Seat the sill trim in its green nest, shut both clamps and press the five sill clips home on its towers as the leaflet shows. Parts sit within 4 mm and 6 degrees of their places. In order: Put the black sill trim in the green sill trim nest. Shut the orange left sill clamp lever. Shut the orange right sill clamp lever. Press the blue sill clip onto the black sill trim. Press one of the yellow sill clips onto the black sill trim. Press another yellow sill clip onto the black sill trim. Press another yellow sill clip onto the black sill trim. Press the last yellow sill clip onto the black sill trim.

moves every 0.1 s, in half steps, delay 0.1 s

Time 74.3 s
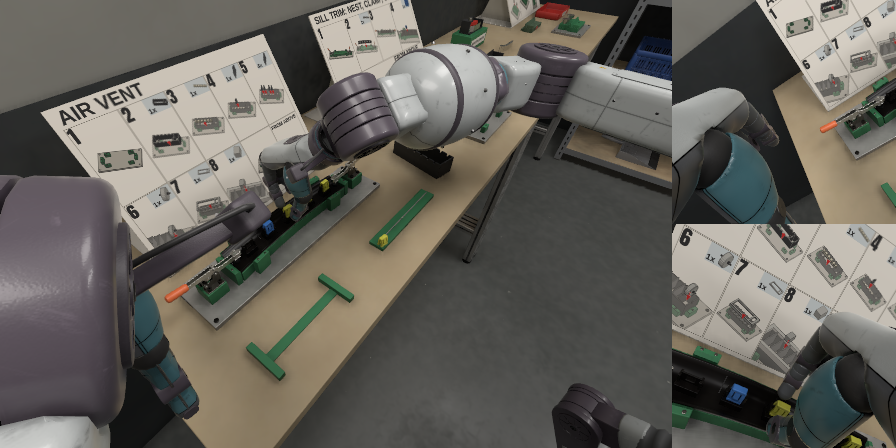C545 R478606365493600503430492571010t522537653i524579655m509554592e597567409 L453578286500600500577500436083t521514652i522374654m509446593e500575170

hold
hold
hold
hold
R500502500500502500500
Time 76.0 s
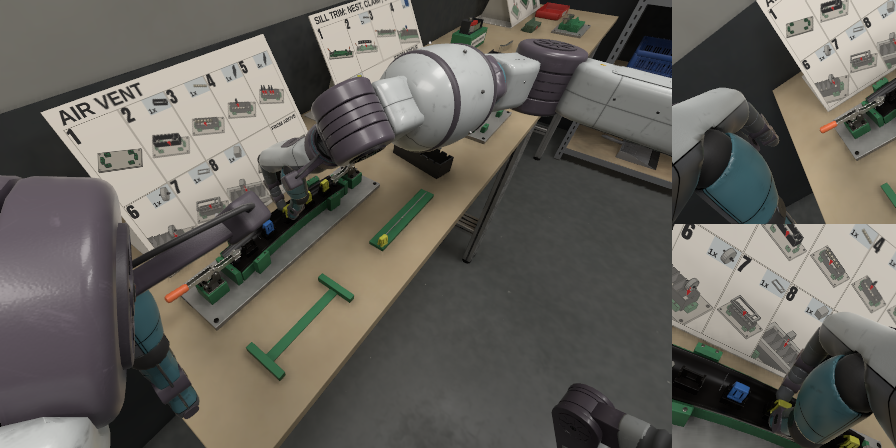C545 R479606365494600506431492572000t521545653i524573655m509554592e596566408 L453578286500600500577500436083t521514652i522374654m509446593e500575170

hold
R500506500t501513496m500500496
R500510500m500500496
R500512500i502487496m500500496
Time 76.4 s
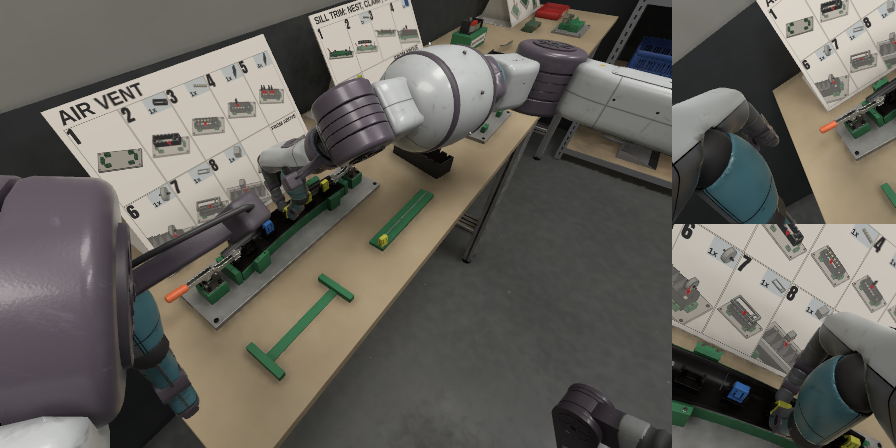C545 R478607365494600506431492572000t521545653i524571654m509553587e596566408 L453578286500600500577500436083t521514652i522374654m509446593e500575170

R500512500m500500496
R500512500
Rm500500496
R500506500
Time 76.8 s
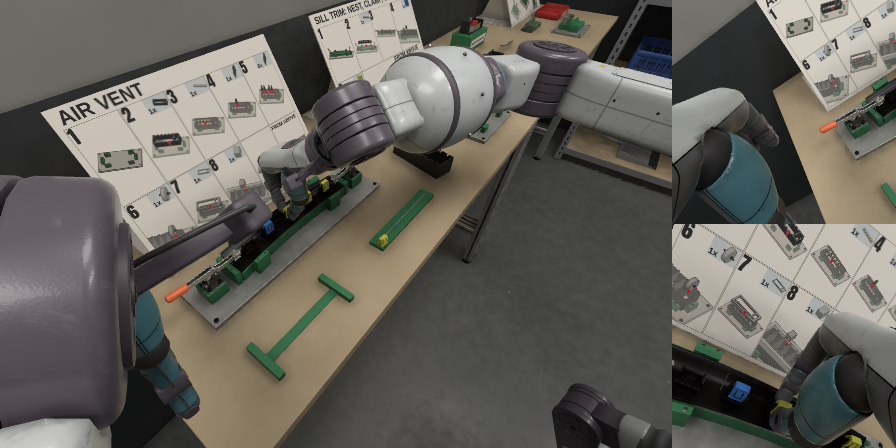C545 R478607365494600506431491572000t521545653i524571655m509554583e596567408 L453578286500600500577500436083t521514652i522374654m509446593e500575170

R500500500
R500496500m500501498
R500494500
hold
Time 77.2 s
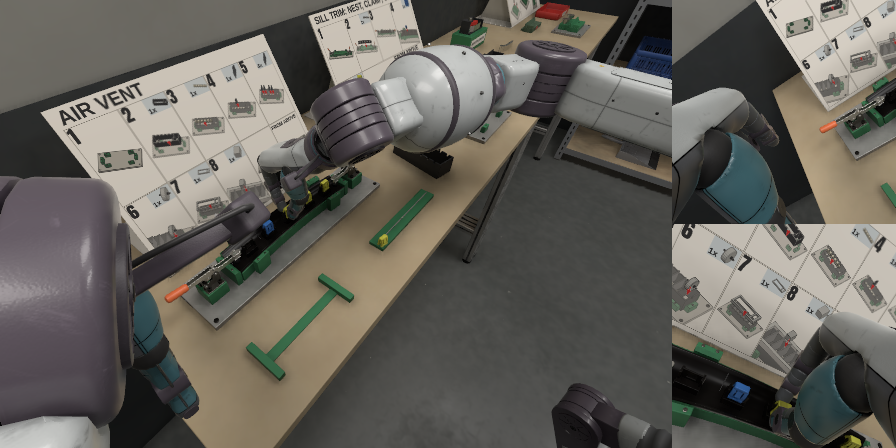C545 R478607365494600506431492572000t521545653i524571655m509554580e596567408 L453578286500600500577500436083t521514652i522374654m509446593e500575170

Rt502512496m500502499
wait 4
R502498500t501506498i501493498
R502500500t500501500i500500501
Rt500499500i500501500
R500496500
R500482500t500499500i500500499
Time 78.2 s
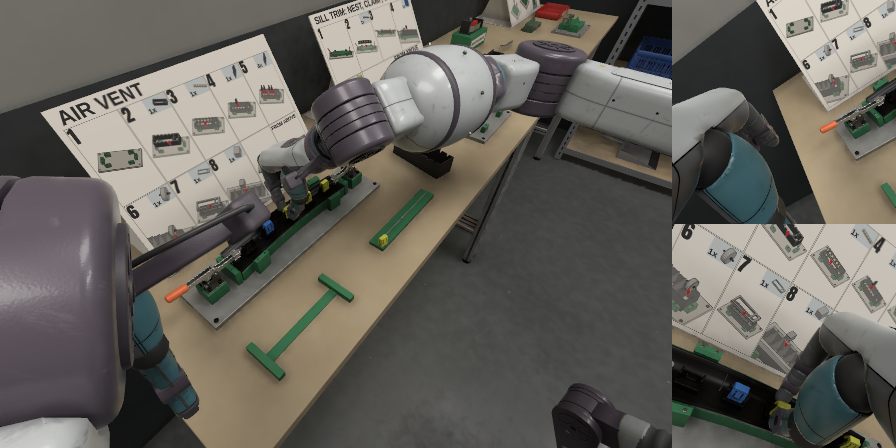C545 R478606365494600506431492572001t521543653i524573656m509556578e596567408 L453578286500600500577500436083t521514652i522374654m509446593e500575170

R504468498t500499500i500501500e500478500
R524470496500504500500t500495500i499505500m500500501e510478508
R548480494500506500500t500494500i499506500m500501504e522488518
R570492492500508500500m500498508e532498526
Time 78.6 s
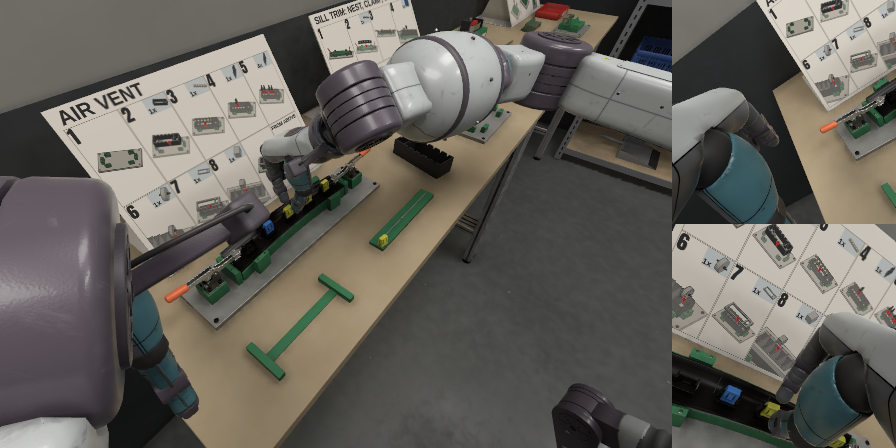C545 R482601365494600506432492573005t521541653i524575655m509556579e597563408 L453578286500600500577500436083t521514652i522374654m509446593e500575170

R584496487500508500500m500498510e536502528
R590504483500508498500i500501500m500499506e538498526
R592510481500510498500m499501504e540470526
R592516481500510498500m499500503e538462524
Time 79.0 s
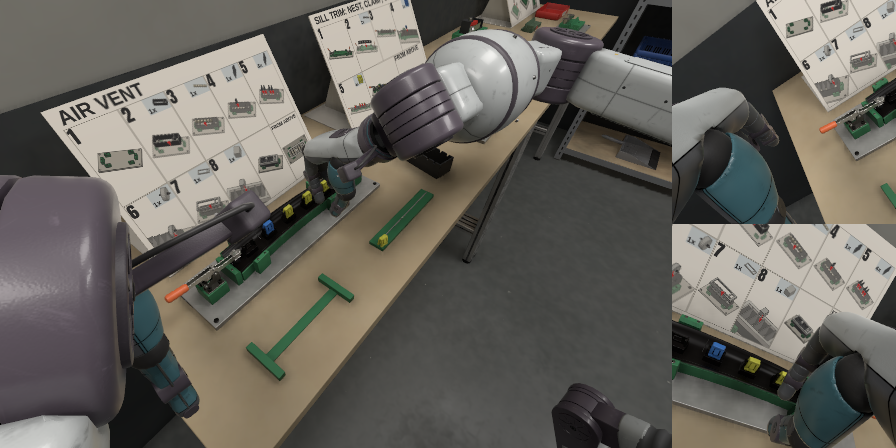C545 R499601362493600506436491577009t521537653i523579655m509555588e604563414 L453578286500600500577500436083t521514652i522374654m509446593e500575170

R590520481498510496500m500499504e536454520
R582526483498510496500m500500502e532454516
R572528488500508496500m500500502e526450510
R556532490500506496500e518470508
